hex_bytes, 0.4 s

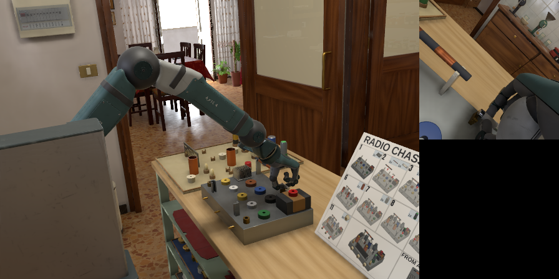R 189 537 1063, 0 100 0, 93 0 38, 0, tips 18 35 106, 19 54 108, 7 45 63. Base. Camera 1422, -3 32 95, 100 8 0

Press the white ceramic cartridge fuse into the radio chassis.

8017F6834800800800FFF800800800800800800800800800800800800
